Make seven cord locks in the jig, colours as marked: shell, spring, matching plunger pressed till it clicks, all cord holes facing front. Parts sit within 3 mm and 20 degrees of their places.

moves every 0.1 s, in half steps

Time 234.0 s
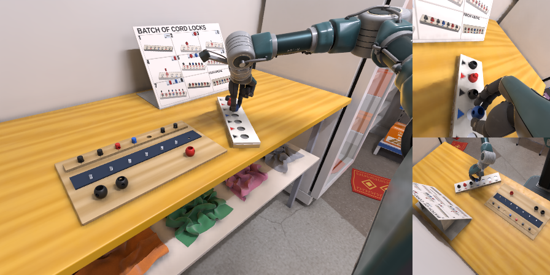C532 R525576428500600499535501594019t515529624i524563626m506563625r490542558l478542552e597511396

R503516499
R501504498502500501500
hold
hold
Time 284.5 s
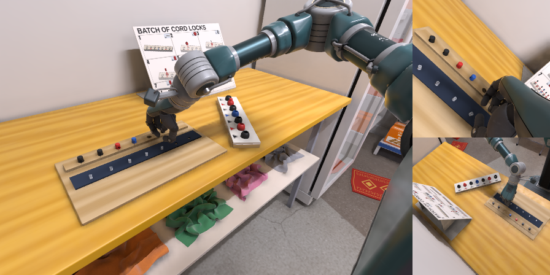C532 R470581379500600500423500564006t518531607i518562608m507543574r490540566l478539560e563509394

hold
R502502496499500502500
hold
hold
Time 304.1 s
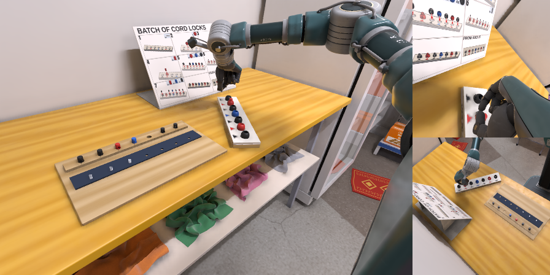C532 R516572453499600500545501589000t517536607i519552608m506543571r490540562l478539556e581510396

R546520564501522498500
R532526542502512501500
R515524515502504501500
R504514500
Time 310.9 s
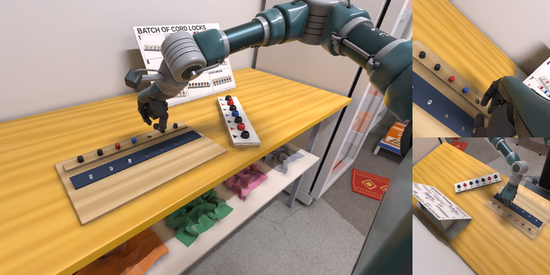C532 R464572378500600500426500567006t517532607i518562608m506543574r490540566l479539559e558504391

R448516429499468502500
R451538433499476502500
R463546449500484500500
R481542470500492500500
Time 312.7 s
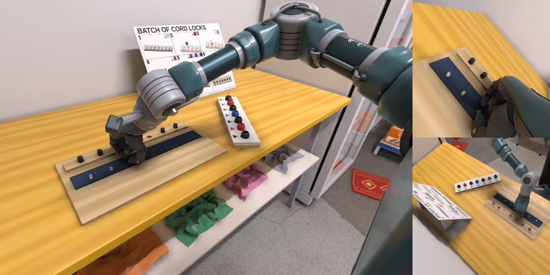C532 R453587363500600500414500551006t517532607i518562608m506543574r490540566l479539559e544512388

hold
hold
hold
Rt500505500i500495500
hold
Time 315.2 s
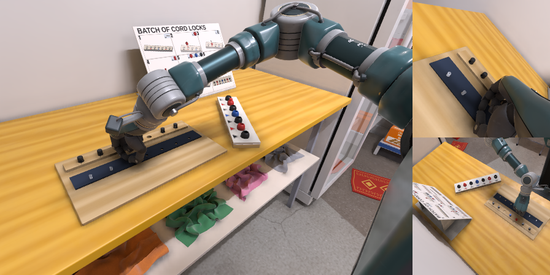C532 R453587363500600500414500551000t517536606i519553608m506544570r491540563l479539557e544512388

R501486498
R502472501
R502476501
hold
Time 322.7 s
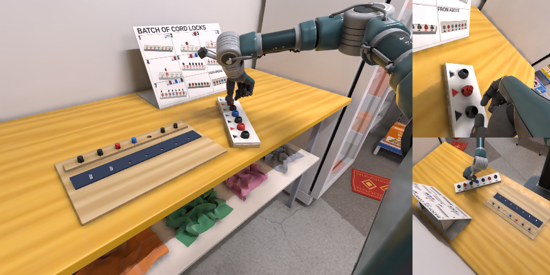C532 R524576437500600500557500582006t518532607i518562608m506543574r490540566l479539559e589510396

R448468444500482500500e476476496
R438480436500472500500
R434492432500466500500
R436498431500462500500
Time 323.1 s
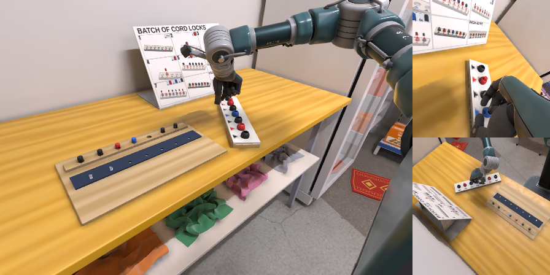C532 R510572423500600500537500593006t518532607i518562608m506543574r490540566l479539559e583506396

R436500431500462500500
R436496433500464500500
R437496435500464500500
R438500436499462502500
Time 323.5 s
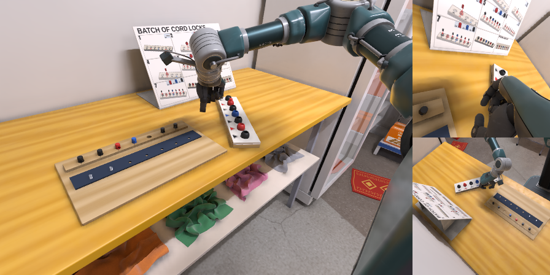C532 R497572409500600501510499599006t518532607i518562608m506543574r490540566l479539559e575505395

R438502436499462502500
R437500433500464500500e458492492
R436496433500464500500e455490489
R435496434500462500500e456494490
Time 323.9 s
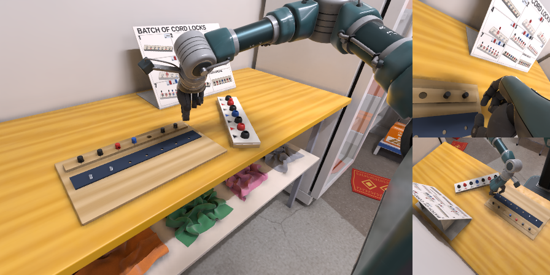C532 R483572395500600500482500598006t518532607i518562608m506543574r490540566l479539559e566503393

R437498435499462502500e457496488
R436498437499464502500e455500487
R437498435500464500500
R438498436500464500500
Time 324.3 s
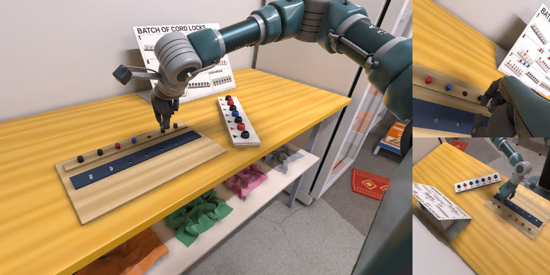C532 R468572381500600500455500589006t518532607i518562608m506543574r490540566l479539559e556502390

R439498434499462502500
R441498435499462502500
R441502435500464500500
R440508432500464500500
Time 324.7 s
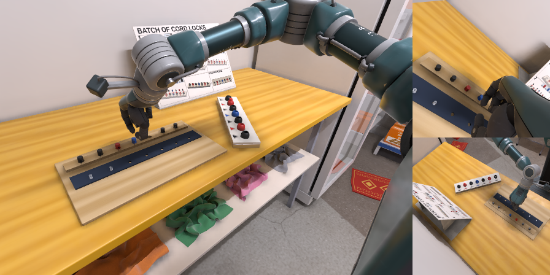C532 R455572367501600500432500573006t518532607i518562608m506543574r490540566l479539559e546503386

R439520434499466502500
R441536439499472502500
R455544454499482502500
R476542474
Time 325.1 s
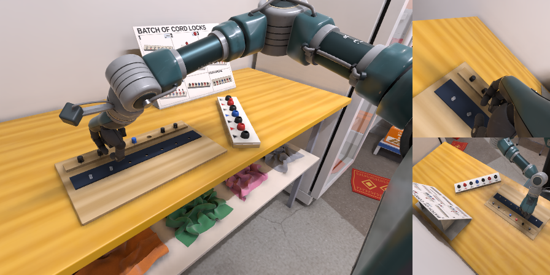C532 R444580356500600500420501560006t518532607i518562608m506543574r490540566l479539559e535509381

R493530490502498501500
hold
hold
hold
R501508498
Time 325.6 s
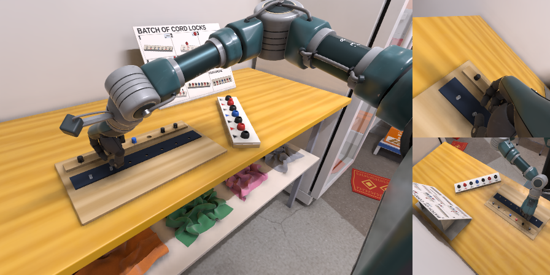C532 R444583356500600500420500560006t518532607i518562608m506543574r490540566l479539559e534511381

R502514496
R502516496
R502512496
hold
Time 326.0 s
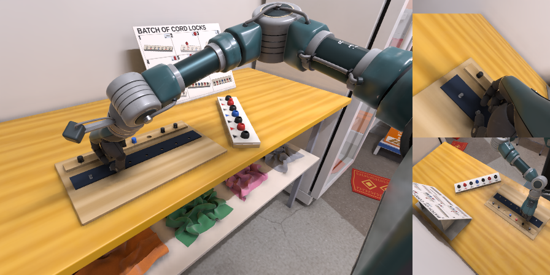C532 R444586355500600500420500560006t518532607i518562608m506543574r490540566l479539559e533513381

hold
R499500497
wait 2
R501502498
R501504498
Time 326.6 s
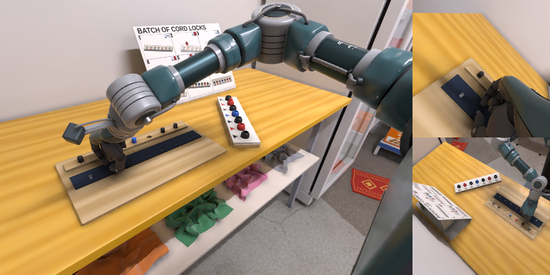C532 R444586355500600500420500560006t518532607i518562608m506543574r490540566l479539559e533513381

hold
hold
hold
Rt500505500i500494500
hold
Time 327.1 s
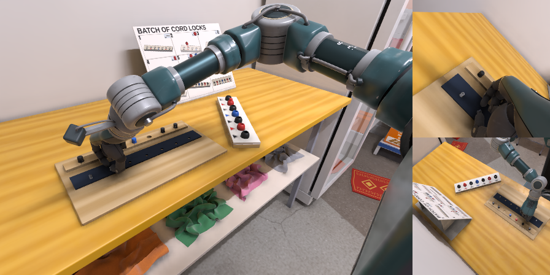C532 R444587355500600500420500560003t518534607i518560609m506543574r490540566l479539559e533513381

hold
Ri501494499
Ri501494499
Rt500501499
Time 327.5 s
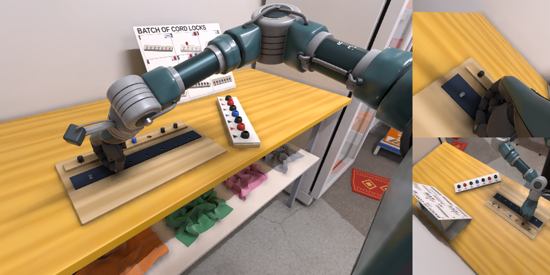C532 R444587355500600500420500560000t518536607i519553608m506543574r490540566l479539559e533513381

Rt500498499i500500499
Rt500500498i500500499m500500499r500500499l500500499
Rt500501499i500499499m500500497r500500498l500500498
Ri500498500r500500497
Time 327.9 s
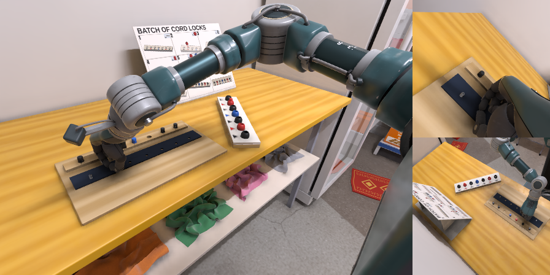C532 R444587355500600500420500560000t517536605i519553607m506544572r490540564l479539558e533513381

Rm500500497l500500498
hold
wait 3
R501502498
hold
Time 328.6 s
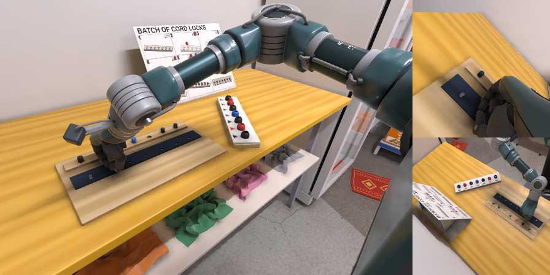C532 R444587355500600500420500560000t517536606i519552608m507544570r490540563l478539557e533513381

hold
R501486498
R501472498
R499474497
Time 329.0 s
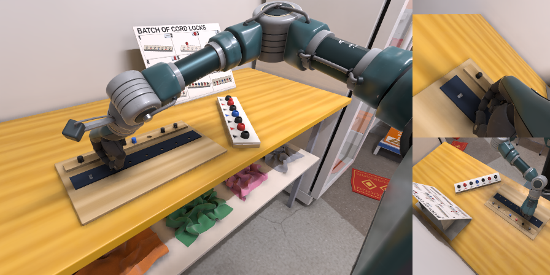C532 R444584356500600500420500560000t517536606i519552608m507544570r490540563l478539557e534512381

hold
hold
hold
R502486501
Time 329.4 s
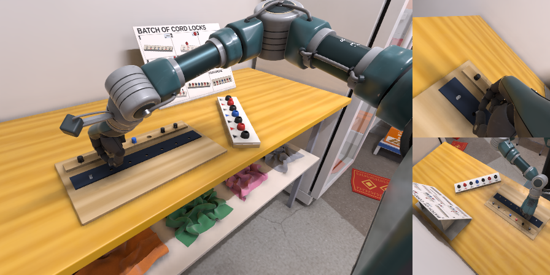C532 R444583356500600500420500560000t517536606i519552608m507544570r490540563l478539557e534511381

R508470506500502500500e512478503
R525456518500510500500
R541452531500520500500
R552464545500528500500
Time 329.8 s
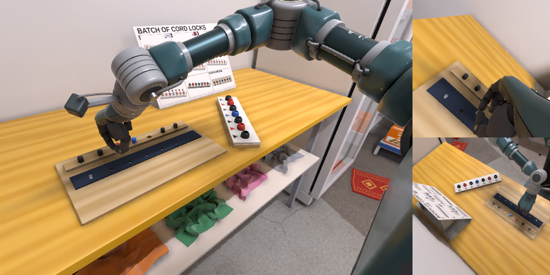C532 R449575360500600500425500566000t517536606i519552608m507544570r490540563l478539557e539505383

R559480550500534500500
R563492551500536500500
R565496550501536498500
R564496552501534498500
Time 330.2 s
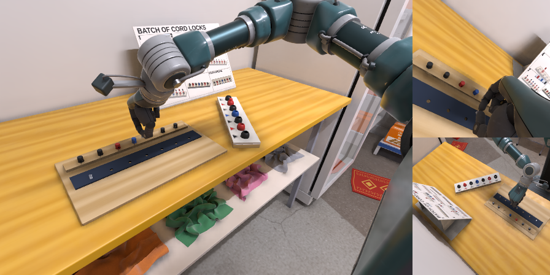C532 R463572371499600500445500583000t517536606i519552608m507544570r490540563l478539557e549503388

R564496554501534498500
R564500554500536500500
R563502550500536500500
R561498551501536498500e541496511
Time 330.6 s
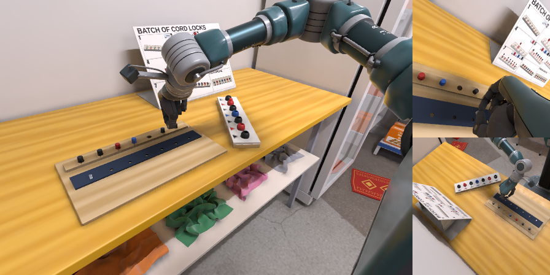C532 R477572384499600500468500595000t517536606i519552608m507544570r490540563l478539557e560503391

R561496551501536498500e540494509
R561498551501536498500
R563500551501536498500
R562502553500536500500
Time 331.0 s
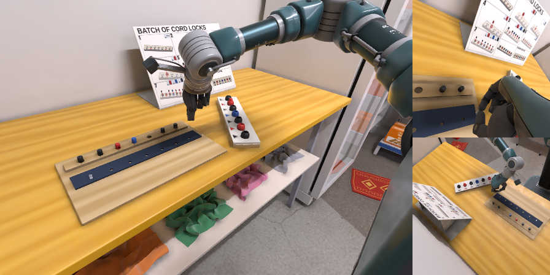C532 R490572395500600500495500600000t517536606i519552608m507544570r490540563l478539557e569502394

R563502551500534500500
R563502551501534498500
R562500553501536498500
R562498553500536500500
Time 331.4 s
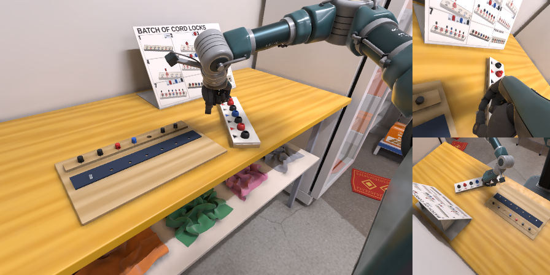C532 R504572408500600500522500598000t517536606i519552608m507544570r490540563l478539557e579505395

R563496551500536500500e537502501
R563498551501536498500
R562502553501534498500
R565512557500528500500
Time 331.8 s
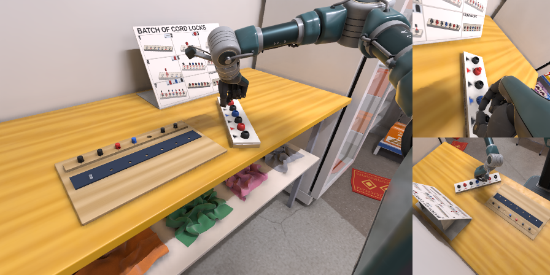C532 R518572420500600500547500588000t517536606i519552608m507544570r490540563l478539557e587506396

R562520553500520500500
R542528534501512498500
R517528512
R503516499
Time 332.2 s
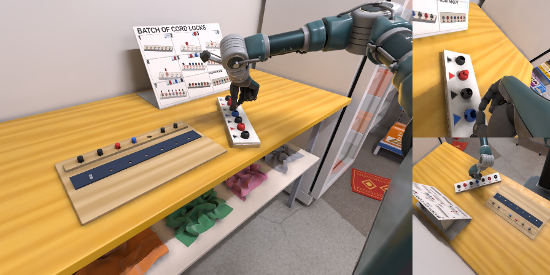C532 R527578428500600499556500583000t517536606i519552608m507544570r490540563l478539557e593510396

hold
hold
hold
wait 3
R498496499
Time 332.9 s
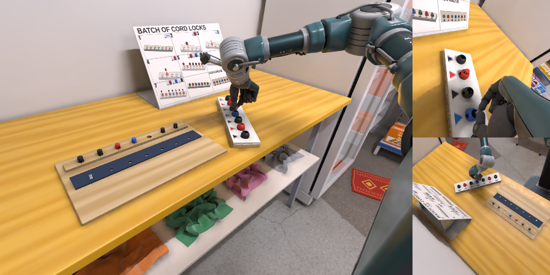C532 R527578428500600500556500583000t517536606i519552608m507544570r490540563l478539557e593510396

hold
R499498497
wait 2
R500506496
R500512496
